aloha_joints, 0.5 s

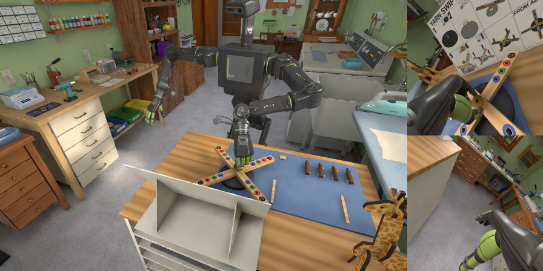R joints 63 91 -92 117 -134 34 -130, 395 -415 862, 0 0 -100, 100 0 0, 96, tips 15 -12 123, 21 106 124, 4 106 125, -13 107 122, -28 104 102. L joints 82 39 -94 91 46 -79 91, 584 228 917, 0 0 -100, -85 -53 0, 15, tips 15 -26 124, 15 -68 125, 7 -44 69, -10 -42 62, -21 -40 55. Torso joints 441. Base. Camera 1193 465 1503, -69 -46 -56, -54 84 -3
[1.430, 0.686, -1.644, 1.595, 0.802, -1.386, 1.594, 0.16, 0.015, -0.026, 0.124, 0.015, -0.068, 0.125, 0.007, -0.044, 0.069, -0.010, -0.042, 0.062, -0.021, -0.040, 0.055, 1.094, 1.593, -1.606, 2.035, -2.345, 0.595, -2.273, 1.00, 0.015, -0.012, 0.123, 0.021, 0.106, 0.124, 0.004, 0.106, 0.125, -0.013, 0.107, 0.122, -0.028, 0.104, 0.102, 0.441, 0.000, 0.000, 0.000]

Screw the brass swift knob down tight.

[1.430, 0.686, -1.644, 1.594, 0.802, -1.385, 1.593, 0.00, 0.006, -0.043, 0.122, 0.024, -0.054, 0.122, 0.007, -0.045, 0.068, -0.010, -0.042, 0.062, -0.021, -0.040, 0.055, 1.094, 1.593, -1.606, 2.035, -2.346, 0.596, -2.272, 1.00, 0.015, -0.012, 0.123, 0.021, 0.106, 0.124, 0.004, 0.106, 0.125, -0.013, 0.107, 0.122, -0.028, 0.104, 0.102, 0.441, 0.000, 0.000, 0.000]
